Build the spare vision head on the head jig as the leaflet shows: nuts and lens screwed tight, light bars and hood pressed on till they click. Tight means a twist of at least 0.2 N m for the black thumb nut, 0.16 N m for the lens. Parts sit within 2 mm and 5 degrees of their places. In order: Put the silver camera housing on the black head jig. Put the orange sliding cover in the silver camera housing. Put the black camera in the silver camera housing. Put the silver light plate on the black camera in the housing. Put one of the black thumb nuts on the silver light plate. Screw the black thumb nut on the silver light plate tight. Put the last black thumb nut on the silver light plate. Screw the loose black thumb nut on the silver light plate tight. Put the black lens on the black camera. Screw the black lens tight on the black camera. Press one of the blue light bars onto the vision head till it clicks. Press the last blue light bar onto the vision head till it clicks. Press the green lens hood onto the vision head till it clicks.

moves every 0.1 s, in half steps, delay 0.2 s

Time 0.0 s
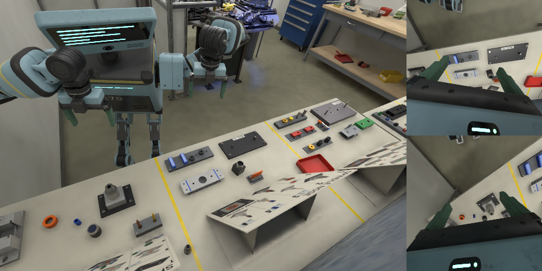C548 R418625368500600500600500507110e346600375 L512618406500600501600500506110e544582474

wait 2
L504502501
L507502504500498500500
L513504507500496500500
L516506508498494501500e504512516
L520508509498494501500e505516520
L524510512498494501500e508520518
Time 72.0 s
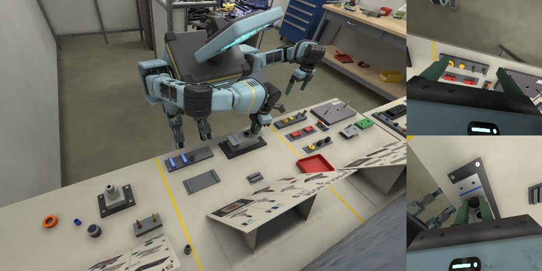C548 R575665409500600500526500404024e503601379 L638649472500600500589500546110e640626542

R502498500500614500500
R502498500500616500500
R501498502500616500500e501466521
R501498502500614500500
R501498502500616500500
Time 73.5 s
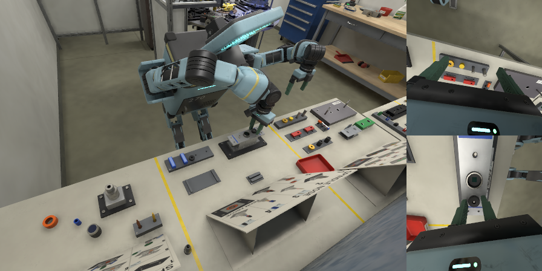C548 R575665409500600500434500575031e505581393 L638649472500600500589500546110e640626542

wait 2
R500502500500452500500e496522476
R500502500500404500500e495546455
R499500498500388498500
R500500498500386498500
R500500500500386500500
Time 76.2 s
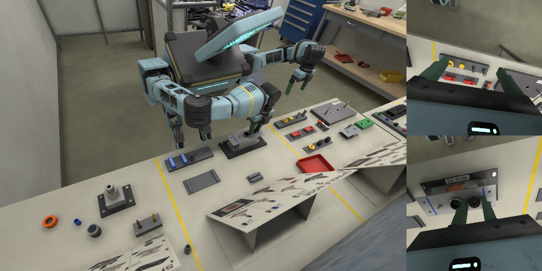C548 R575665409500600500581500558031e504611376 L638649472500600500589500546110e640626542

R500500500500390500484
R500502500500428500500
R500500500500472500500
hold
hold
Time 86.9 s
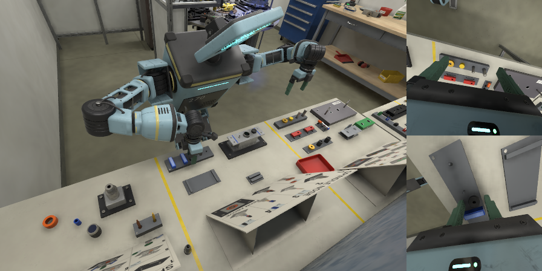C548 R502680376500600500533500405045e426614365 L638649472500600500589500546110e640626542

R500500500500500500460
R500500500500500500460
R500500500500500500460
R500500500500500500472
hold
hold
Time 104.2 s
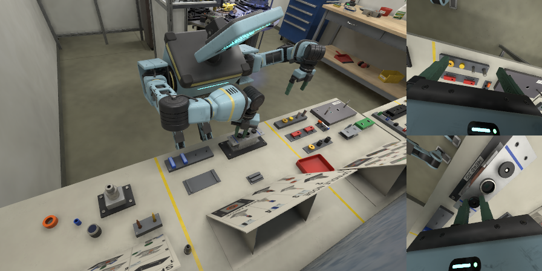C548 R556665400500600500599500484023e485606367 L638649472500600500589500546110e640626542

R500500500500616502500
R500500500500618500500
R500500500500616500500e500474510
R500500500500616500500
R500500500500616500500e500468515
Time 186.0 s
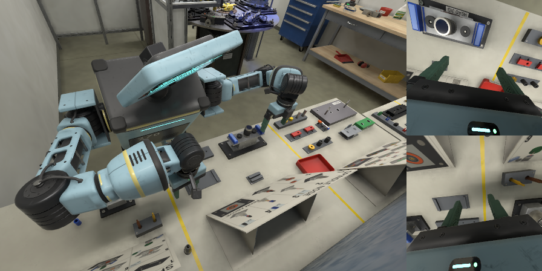C548 R497655325500600500417500445060e426609294 L588648400500600500589500545110e591627470

R427512494
R405524501500496500500
R399530510500488500500
R397526499502476500500
R396516480501466502500
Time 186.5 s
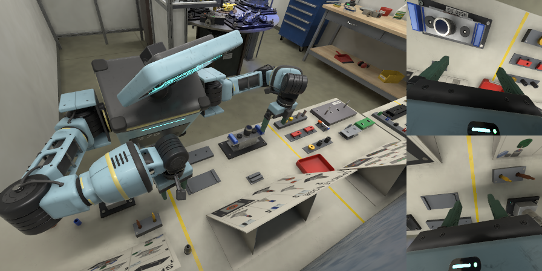C548 R485658325500600500417500444060e415611291 L589648400500600500589500545110e591627470

R397504460501462502500e384520510
R400496448501460502500e379514521
R405490441501460502500e384516529
R408488438501460502500e390516536
R411486436501460502500e403512542
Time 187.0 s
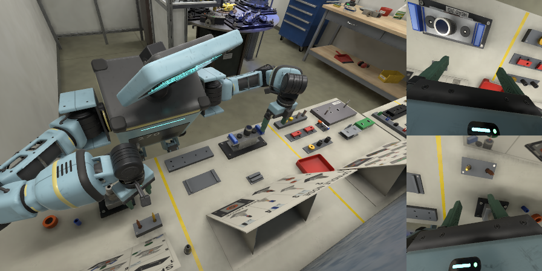C548 R457661318500600501438500422060e384617293 L589648400500600500589500545110e591626470

R411484435500460502500
R411484435500460502500
R411484435500460502500
R413484435501460502500
R413484435501460502500
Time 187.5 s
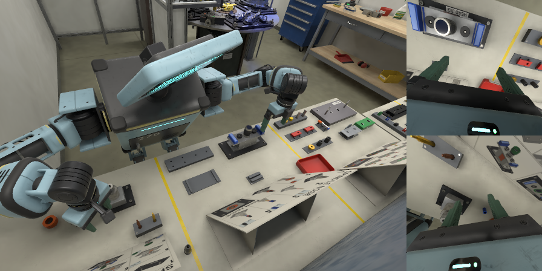C548 R433657300499600501471500404060e358621304 L589648400500600500589500545110e591626470

R413484435500460502500
R412484433500460502500
R414486433500462500500
R412486433500460500500
R414488431498460501500
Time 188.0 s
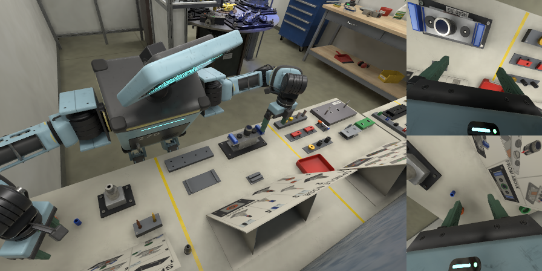C548 R409653282497600500507501400060e345624315 L589649400500600500589500545110e591626470

R417494430498460501500
R424506425500460502500
R430520418500460502500e506496493 Le498500500
R441538413498460501500
R454550412498460501500
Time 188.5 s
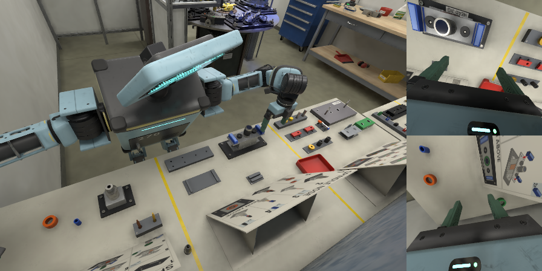C548 R386651263497600499543501410060e341625319 L589648400500600500589500545110e591626470

R469566416498460501500
R483574421498460501500
R492572432498464501500
R500566444498470501500
R504546460498478501500
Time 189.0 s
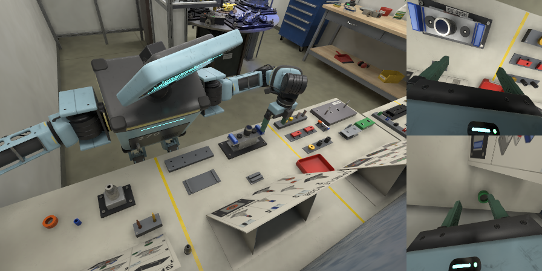C548 R374665241497600498572501431060e347626313 L589649400500600500589500545110e591626470

R506528477498488500500
R505512489498494500500
hold
R502500499
hold
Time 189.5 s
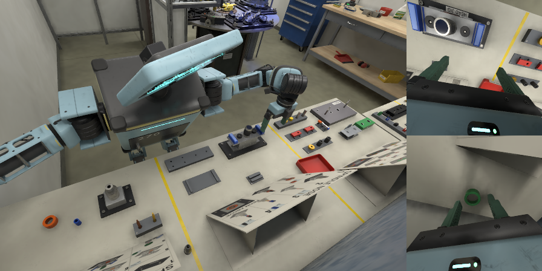C548 R374676232497600497583500445060e353629308 L589649400500600500589500545110e591626470

hold
R494520500
R487536501
R489538501
R496528501
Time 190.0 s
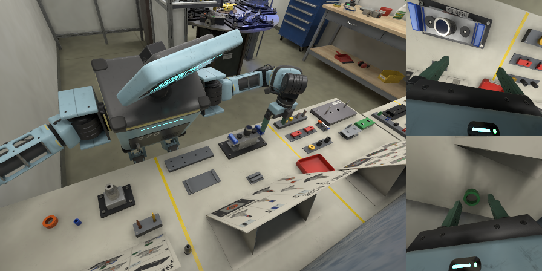C548 R374678232497600496583500445060e353629308 L589649400500600500589500545110e591626470

R500516500
hold
hold
R500500500500500500460
R500500500500500500460
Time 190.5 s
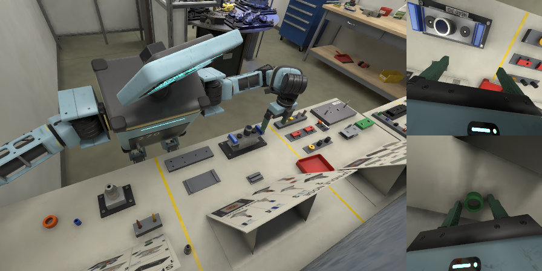C548 R372684232497600496583500445060e352631309 L589649400500600500589500545110e591626470

R500500500500500500460
R500500500500500500460
hold
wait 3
R500470500
R501438502
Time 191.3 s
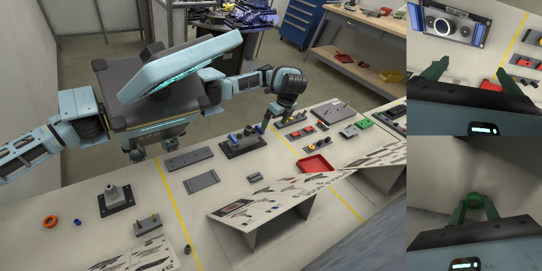C548 R372684232497600496583500445040e352631309 L589649400500600500589500545110e591626470

R506416508500498498500e498470501
R513408516502498499500
R524408527
R536416538
R545430552502498499500
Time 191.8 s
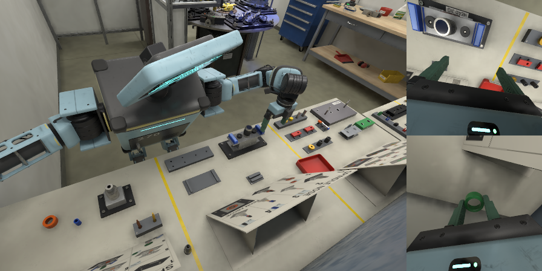C548 R374665234498600497584500446040e352626309 L589648400500600500589500545110e591627470

R552444563
R559464570
R564478574
R567490577504498499500
R567496577
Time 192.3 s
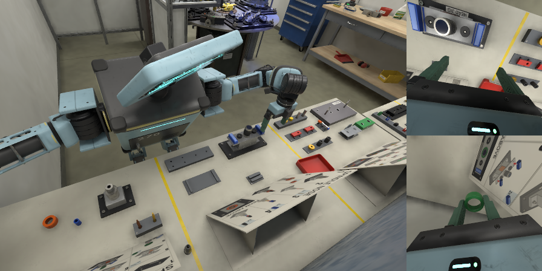C548 R388650250498600497584500446040e349622312 L589648400500600500589500545110e591627470

R567502577
R567506577502498499500
R562514573e501498502
R556520564e501496502
R540528545503500497500
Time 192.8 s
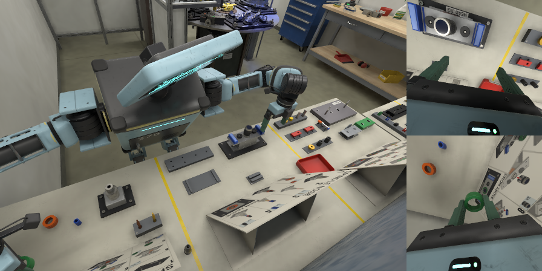C548 R405649271499600498585500448040e347623314 L589648400500600500589500545110e591627470

R524530527
R510520511
hold
hold
hold
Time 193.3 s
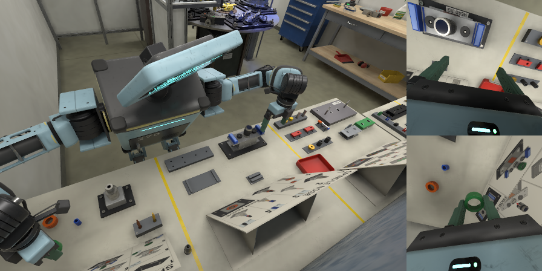C548 R413655280500600500585500448040e347623314 L589648400500600500589500545110e591627470

B500501503
B498505513
B496512528
B494518542
B492523553
B490527562
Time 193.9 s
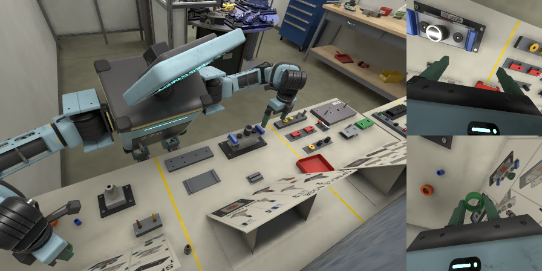C548 R423655279500600500588500453040e353623311 L591648410500600500587500550110e591627477

B489530569
B488531573
B488531573
B489530570
B490528564
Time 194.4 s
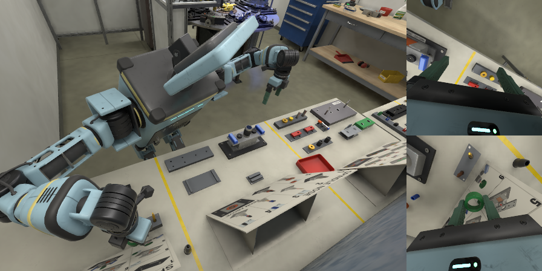C548 R469655289500600500597500476040e391623302 L600649457500600500572500570110e583627520

B491524556
B493519545
B495513532
B497507518
hold
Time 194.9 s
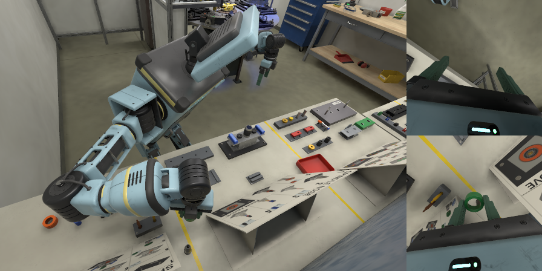C548 R504655306500600500600500497040e428623302 L597649498500600500555500583110e566627557

hold
R500502498
hold
hold
hold
